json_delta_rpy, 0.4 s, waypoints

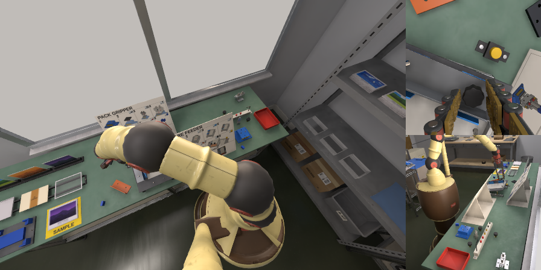R 377 575 127, 20 6 -98, 73 65 19, 36. Base. Camera 39 191 955, 47 -7 -88, -13 -99 1

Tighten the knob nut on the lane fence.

{"arm": {"position": {"x": -0.1, "y": 0.2, "z": -0.1}, "rotation": {"roll": 0.0, "pitch": 0.0, "yaw": -0.1}, "grip": 0.13}, "base": {"forward": 0.1, "left": -0.1, "turn_left": 0.0}}
